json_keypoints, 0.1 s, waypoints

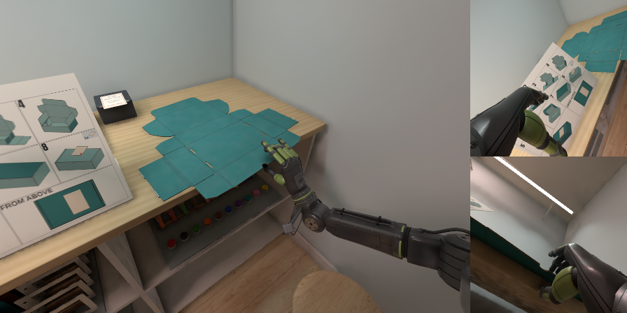R 569 -144 853, 81 58 -2, 2 1 100, 51, tips 15 21 124, 21 104 125, 4 69 125, -12 69 122, -28 100 105. L 299 420 1103, 0 0 -100, -100 0 0, 96, tips 15 12 123, 21 -106 124, 4 -106 125, -13 -107 122, -28 -104 102. Base. Head -6 40. Camera 105 -7 1259, 76 -8 -64, -10 -100 0
{"right": {"points": [471.6, -213.4, 855.7, 568.8, -144.3, 817.8, 569.9, -143.3, 888.8], "thumb": [15.2, 20.7, 124.4], "index": [21.1, 104.3, 124.7], "middle": [4.1, 69.2, 125.4], "ring": [-12.4, 69.3, 121.8], "little": [-28.2, 100.1, 104.6]}, "left": {"points": [299.0, 420.6, 1222.8, 241.2, 420.0, 1102.7, 357.2, 420.1, 1102.9], "thumb": [15.0, 12.0, 123.1], "index": [21.1, -105.6, 124.2], "middle": [3.9, -106.2, 125.3], "ring": [-12.6, -106.9, 121.5], "little": [-28.1, -104.4, 102.2]}, "base": [0.0, 0.0, 0.000], "head": [-0.098, 0.698]}

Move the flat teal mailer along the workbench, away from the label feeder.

{"right": {"points": [471.6, -213.3, 856.7, 568.4, -144.3, 820.1, 569.9, -142.9, 885.8], "thumb": [15.2, 22.7, 124.4], "index": [21.3, 105.0, 124.1], "middle": [4.1, 62.3, 125.4], "ring": [-12.4, 62.5, 121.7], "little": [-28.3, 100.6, 104.8]}, "left": {"points": [298.7, 420.7, 1222.8, 240.9, 420.2, 1102.7, 356.9, 420.3, 1102.9]}, "base": [0.0, 0.0, 0.001], "head": [-0.112, 0.697]}
